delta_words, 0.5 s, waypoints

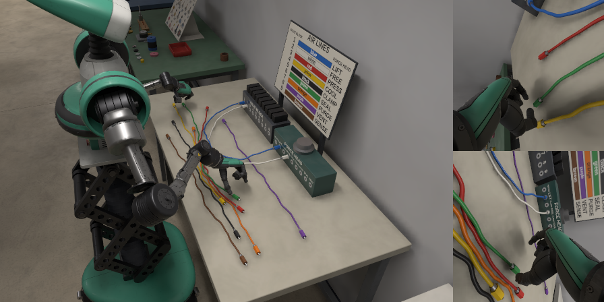R 38 942 1017, 36 86 -35, 69 1 73, 49, tips 15 3 124, 15 91 125, 7 44 74, -10 40 66, -21 39 60. L -230 944 1654, -25 87 42, -85 1 -53, 11, tips 18 -29 106, 18 -65 108, 7 -43 74, -10 -41 66, -21 -39 60. Base. Camera 982, 0 61 79, 100 0 0

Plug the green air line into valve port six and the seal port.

R right 5 down 9 away 7 tipaway 0t500500500i500500501m500500500r500500500l500500499 L right 0 open 1t500500500i500500500m500500500r500500500l501500500 B500500500
